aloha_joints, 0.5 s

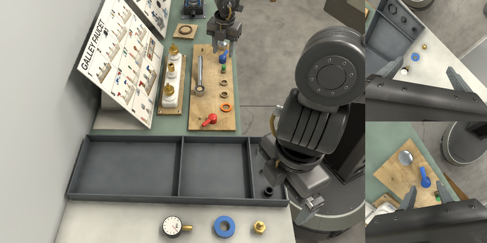R joints 100 53 -123 131 -67 -11 126, 376 -341 60, 0 0 -100, -62 79 0, 50. L joints 111 24 -110 78 -84 21 141, 603 250 239, 0 0 -100, 0 100 0, 110. Torso joints 779. Camera 838 406 761, -22 -58 -78, -90 42 -7
[1.937, 0.425, -1.912, 1.358, -1.462, 0.363, 2.467, 1.00, 1.740, 0.924, -2.140, 2.281, -1.170, -0.198, 2.195, 0.46, 0.779]

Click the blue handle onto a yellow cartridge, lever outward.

[1.937, 0.424, -1.912, 1.357, -1.462, 0.363, 2.466, 1.00, 1.711, 0.922, -2.143, 2.264, -1.156, -0.222, 2.167, 0.46, 0.779]
